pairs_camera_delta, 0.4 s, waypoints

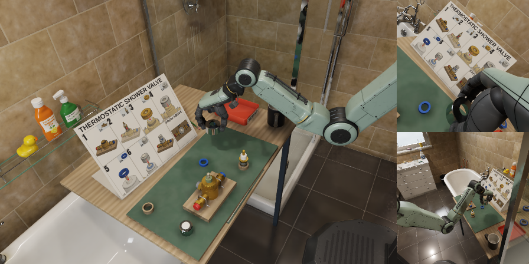R 52 -25 1122, 8 75 65, -91 -22 37, 49, tips 20 20 149, 31 88 150, 8 88 150, -13 51 67. Camera 1691, -9 -75 -65

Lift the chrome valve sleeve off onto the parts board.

position x=+5 y=+47 z=+49 rotation rx=+0.2 ry=+0.0 rz=+0.2 grip=-15 thumb thumb_x=+2 thumb_y=+26 thumb_z=-5 index index_x=-1 index_y=-13 index_z=-2 middle middle_x=+0 middle_y=-12 middle_z=-3 ring ring_x=+0 ring_y=-1 ring_z=+1
